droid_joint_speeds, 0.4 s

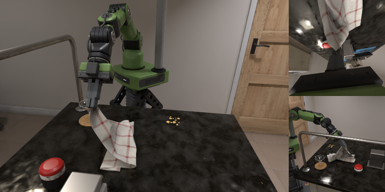R joints -44 56 6 54 6 30 -4, 499 488 1077, 45 45 -77, -70 71 1, 2. Torso joints 278. Camera 683 976 1340, -55 -72 -42, -79 61 1

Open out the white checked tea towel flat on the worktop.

[-0.23, -0.15, 0.00, -0.10, 0.07, 0.33, 0.00, 1.00, 0.000]
